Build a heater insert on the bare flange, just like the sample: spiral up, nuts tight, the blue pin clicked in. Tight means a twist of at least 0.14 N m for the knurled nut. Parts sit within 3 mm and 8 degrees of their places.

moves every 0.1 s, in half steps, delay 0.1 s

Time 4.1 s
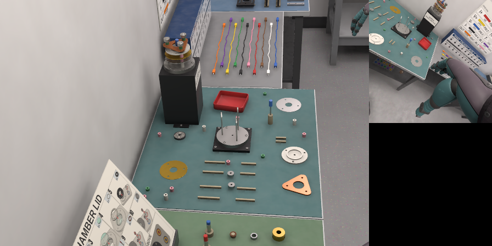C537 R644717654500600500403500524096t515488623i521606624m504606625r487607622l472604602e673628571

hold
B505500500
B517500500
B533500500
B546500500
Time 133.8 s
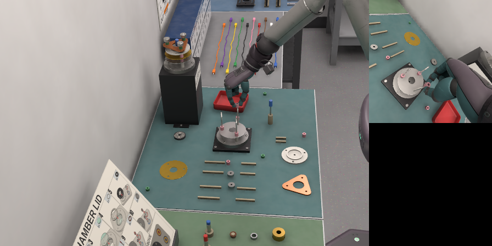C537 R525760625500600500401500484001t516536624i517558626m507545563r490543556l478542551e597643594

R503504499
hold
R503504499
hold
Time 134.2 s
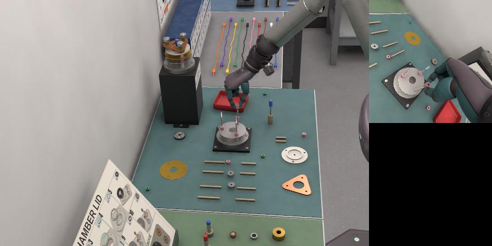C537 R525761625500600500401500484001t516536624i517558626m507545563r490543556l478542551e596643595

R502504501
R502504501
R500506500
R500508500
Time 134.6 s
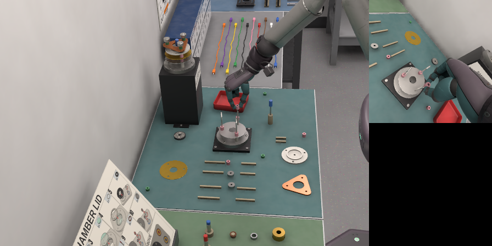C537 R525762625500600500401500484001t516536624i517558626m507545563r490543556l478542551e596644595

R501508498
R503508499
R502498501
hold
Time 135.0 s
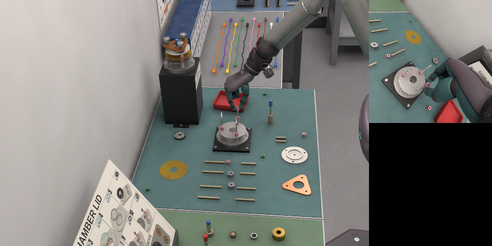C537 R525763625500600500401500484001t515536624i517558626m507545563r490543556l478542551e595644596

hold
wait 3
R503500499
R503504499
R503506499
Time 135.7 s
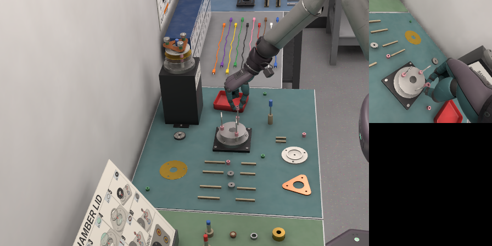C537 R525763625500600500401500484001t516536624i517558626m507545563r490543556l478542551e595644596

R502508501
R502506501
R502506501t502508498i500491498
Rt501503499i500497499
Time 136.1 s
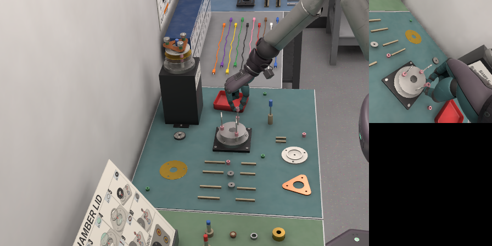C537 R525764625500600500401500484001t516536624i517558626m507545563r490543556l478542551e595645597

Rt500499500i500501500
Rt500497500i501503500
Rt499495500i500505500
Rt499490500i499510499m500498503r500498504l500499504
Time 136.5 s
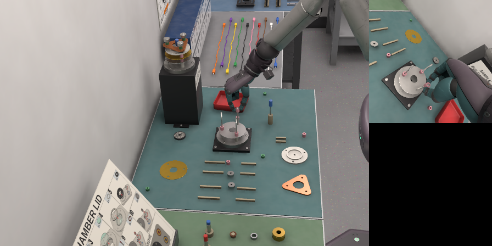C537 R525765625500600500401500484004t516533624i517560626m507545563r490543556l478542551e595645597

Rt499493500i498507499m500499504r500499503l500499503
Rt500497500m500499507r500498507l501498506
Rm500500506r500500504l500499503
Rm500500502r500500504l500500503
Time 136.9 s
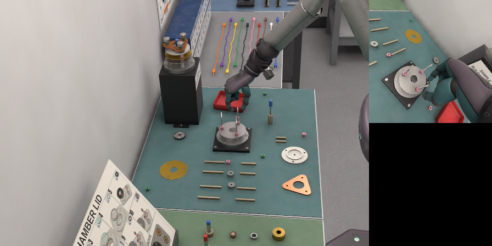C537 R525765625500600500401500484015t515526624i515568625m507544568r490541561l478540556e595645597

Rt500498500i500501500m500500502r500500502l500500502
R503496499m500500502r500500502
R503494499
Rm499500502r500500501l501500501
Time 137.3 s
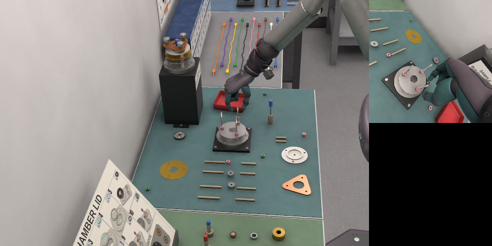C537 R525764625500600500401500484017t515525625i515569625m507544572r490541565l478539558e595645597

R502496501m499500502r500499501
hold
Rm500500502r500499501
hold
R503498499
R503492499
R503484499t500499500
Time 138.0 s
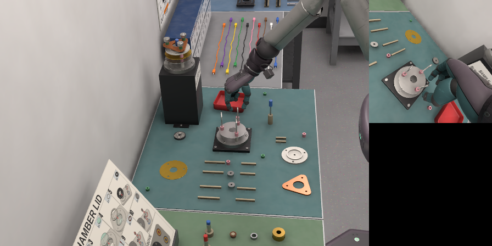C537 R525764625500600500401500484017t515525624i515569625m506543574r490540566l479539559e595645596

R499472497
R494464494500498500500t500496500i500504500
R480464484500492500500
R465470472500486500500t500495500i500505500
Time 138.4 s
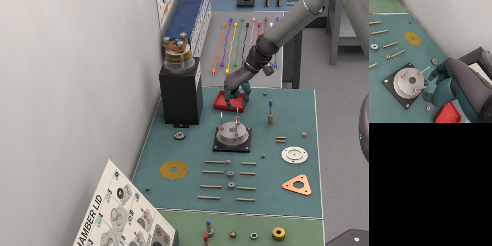C537 R524759624500600500401500484020t515522624i515571625m506543575r490540566l479539559e597643593

R446484457500480500500t500494500i499506500
R430492447500476500500i500505500
R422498440499474502500t501491500i500508500
R418500438499474502500t500496500i500504500
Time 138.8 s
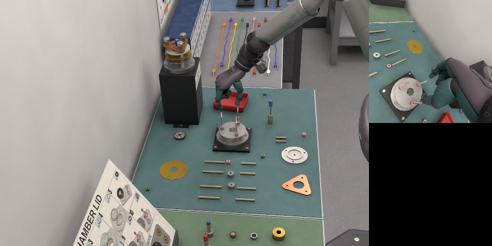C537 R514756617500600500404500472029t515516624i515578626m506543575r490540566l479539559e592645591

R419502436499474502500t500490500i500510500
R418506438500476500500t500496500i500504500e446540480
R420514439500482500500t500490500i500510500
R421524443500486500500t500494500i500505500
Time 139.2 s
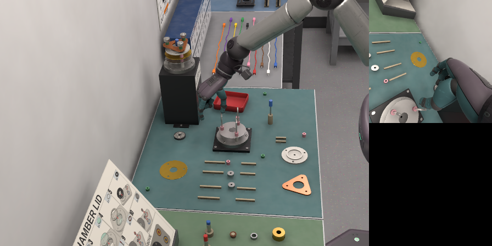C537 R499757606500600500410500457042t515508625i515586626m506543575r490540566l479539559e583652588

R422532444499490502500t500491500i500508500
R421536448499494502500t500493500i500506500
R421538448499496502500t500493500i500507500
R421538448499496502500t500494500i500506500
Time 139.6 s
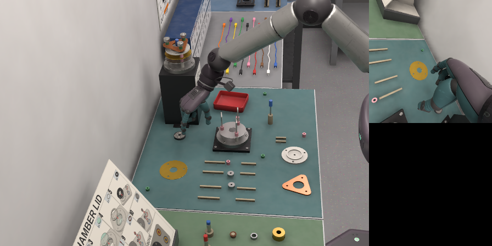C537 R485763596501600499412500452057t515497625i515596626m506543575r490540566l479539559e573662585

R421540448499494502500t500495499i500505499
R421540448t500494499i500505499
R424538451500496500500
R431534456502496501500t500497499i500504499
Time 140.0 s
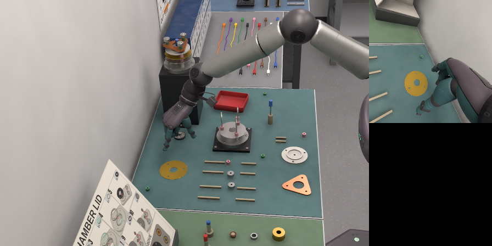C537 R470770586501600499414500449067t515491624i515602625m506543575r490540566l479539559e564675582

R447526466
R464518476499498502500
R481508487
hold
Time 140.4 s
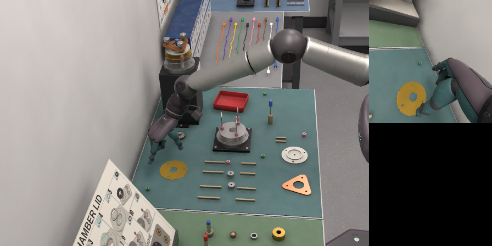C537 R461775580501600500415501448070t515488623i515604624m506543575r490540566l479539559e559685579

R500498500
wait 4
R503498503
hold
hold
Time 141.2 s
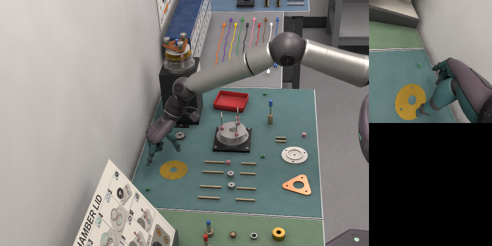C537 R460776580500600499415500448070t515488623i515604624m506543575r490540566l479539559e559685579

R504498501
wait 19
R504506501t500505502i500499501
R503516503t500510501i500495501e493514495
R503532503i500488501e491524497
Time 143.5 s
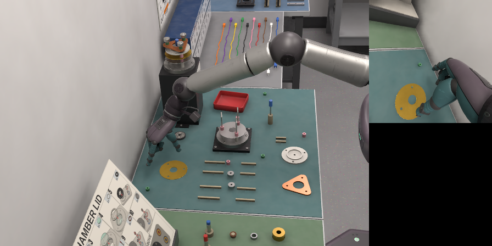C537 R460777580500600499415500448065t515493624i515602625m506543575r490540566l479539559e559685579

R503542503t500510500i500488500
R504550501t500509496i500488493
R504550501t500512490i500488486
R502540501t501513483i501489483
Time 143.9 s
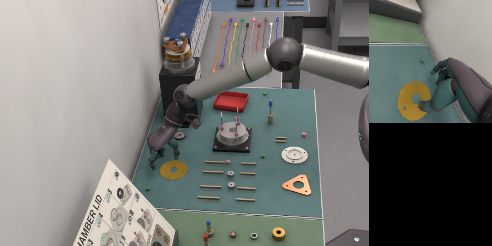C537 R460785580501600499415500448041t515507621i515584619m506543575r490540566l479539559e557690580

R502530501t501509486i500497492
R502516501i501498495
Rt499501500i500499500m500500499
R502502501t500503501i501495498m500500497r500501498l500500498
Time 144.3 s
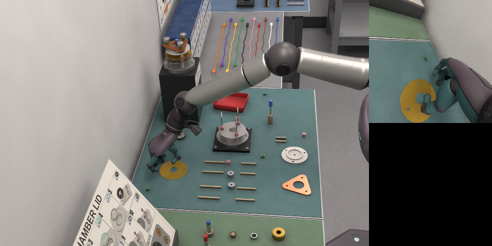C537 R460789580501600499415500448030t516516607i516578608m506543574r490540566l479539559e556693580

Rt500502499i500499500m500500499r501500500l500499500
R502500501t500504498i500498500m500500499r500500499l500500499
Rt500499499i500502500m500500502r500500501l500500502
Rl500500501
Rr500500501
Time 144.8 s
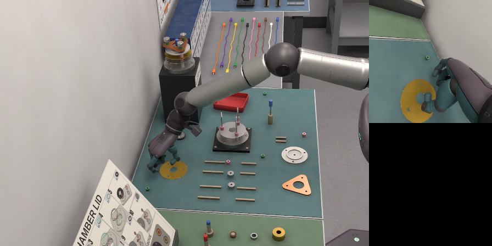C537 R460790580500600499415500448028t516517607i516577608m506543574r490540566l479539559e556694580

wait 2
R504502501
R504506501
R503512503
R501514503
R501518503
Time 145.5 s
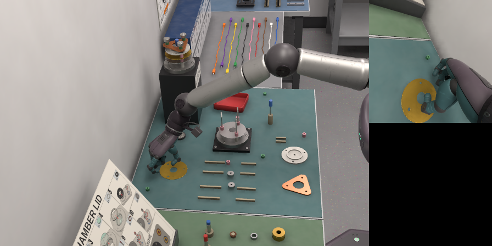C537 R460791580500600499415500448028t516517607i516577608m506543574r490540566l479539559e556695581

R503520503
R503516503
R503510503
R502504501
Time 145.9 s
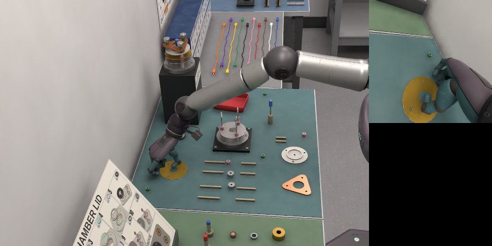C537 R460795580501600499415500448028t516517607i516577608m506543574r490540566l479539559e555697581

hold
hold
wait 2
R504500501
R504502501
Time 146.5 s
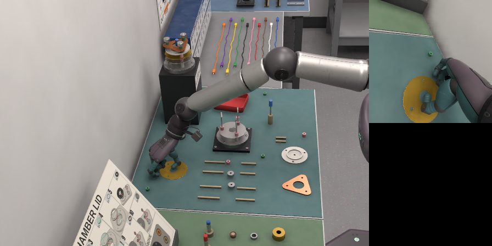C537 R460795580500600499415500448028t516517607i516577608m506543574r490540566l479539559e555698581

hold
R502502501
R502502501
hold
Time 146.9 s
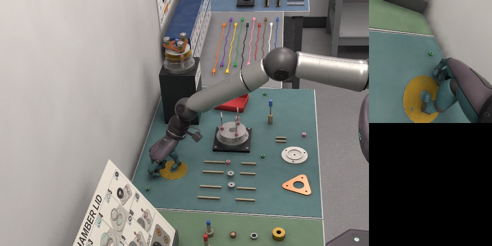C537 R460796580500600499415500448028t516517607i516577608m506543574r490540566l479539559e555698581

R504502501
R504502501
R502504501
R502504501
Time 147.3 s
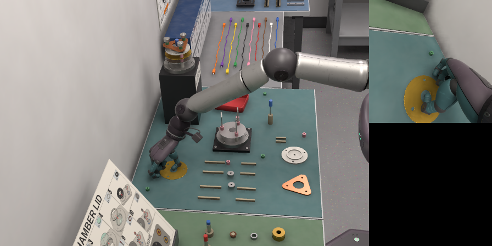C537 R460797580500600499415500448028t516517607i516577608m506543574r490540566l479539559e555698582

hold
R504498501
hold
hold
hold
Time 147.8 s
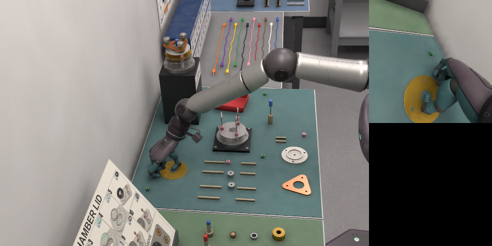C537 R460797580500600499415500448029t516517607i516577608m506543574r490540566l479539559e555698582

Ri499500500
hold
Rt501506499i501495500
hold
R502500501i501495500
Rt500502500i500495500
Ri500495500
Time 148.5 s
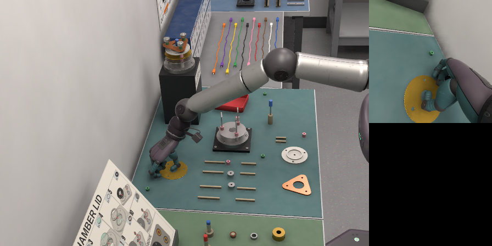C537 R460797580500600499415500448020t517522606i517572608m506543574r490540566l479539559e555699582

Rt500499500i500495500
Ri500499500
Rt500501499i500498499m500500499r500500499l500500499
R504500501t500504499i500497499m500500497r500500497l500500497
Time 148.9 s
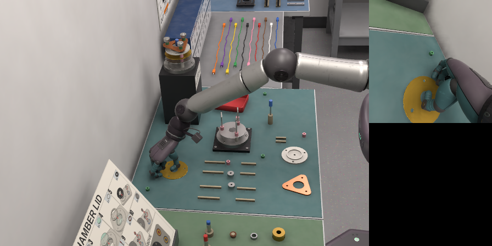C537 R460797580500600499415500448019t517522606i517568607m506543574r490540566l479539559e555699582

Rt501505499i501496499l501500497
Rt500503499i500497499m500500497r500500497
Rm500500497r500500497l501501498
R502502501t500503499i501495499m500500497l500500498
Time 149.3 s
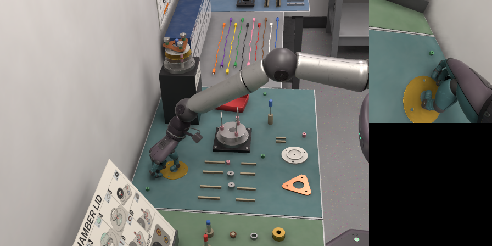C537 R460797580500600499415500448018t517523606i517569607m506544570r490540562l479539556e555699582

Rm500500497r500500497l500500498
Rt500503499m500500497r500500497l500500498
R502500501i501495498m500500497l500501498
Rm500500497r500501498l500501498
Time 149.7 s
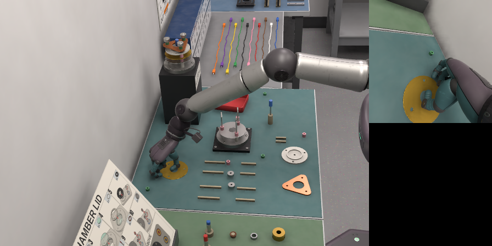C537 R460797580500600499415500448018t517523607i517569608m506544567r490540559l479540553e555699582

Rm500500497r500501498
hold
Rm500501498r500501498l500501499
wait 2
R502496501r499502499
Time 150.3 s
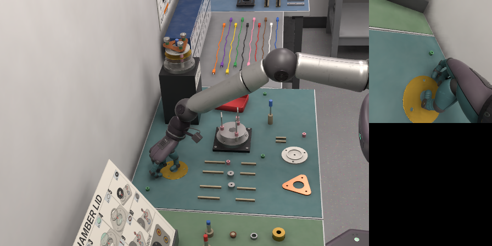C537 R460797580501600499415500448018t517523607i517569608m506545563r490542556l478541551e555699582

R502492501
R502488501
R504482501
R504478501
R504474501
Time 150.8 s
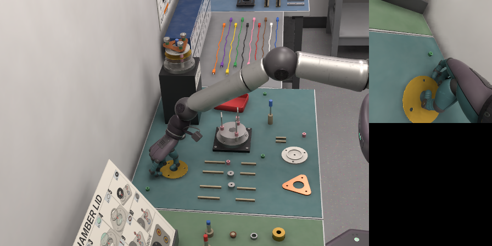C537 R460795580500600499415500448018t517523607i518569608m506545563r490543556l478541551e556697582

R502472501
R502474501
R504476501
R504476501
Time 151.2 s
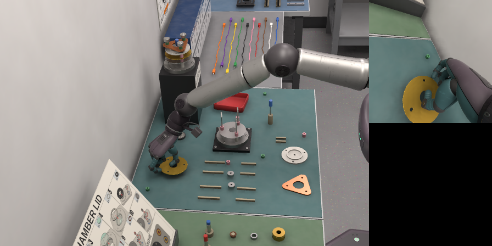C537 R460791580500600499415500448018t517523607i518569608m506545563r490543556l478541551e556694581

hold
hold
R502496501
hold
hold
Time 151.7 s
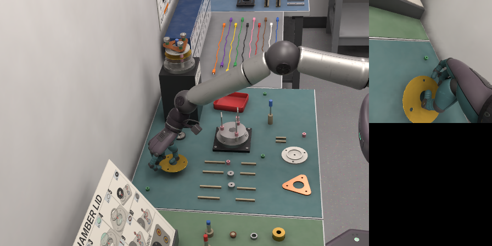C537 R460788580500600499415500448018t517523607i518569608m506545563r490543556l478541551e557693581

R504492501
R506484502
R510472502
R514462503
R521452508500504500500
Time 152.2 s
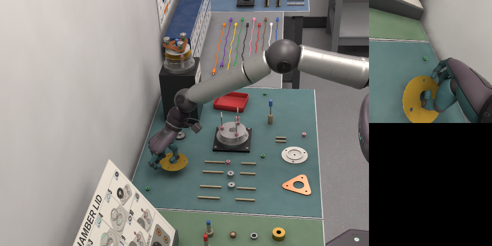C537 R461786580500600499415500448018t517523607i518569608m506545563r490543556l478541551e558689581

R526450511500510500500
R531450515500518500500
R536456517500522500500
R539462521500528500500
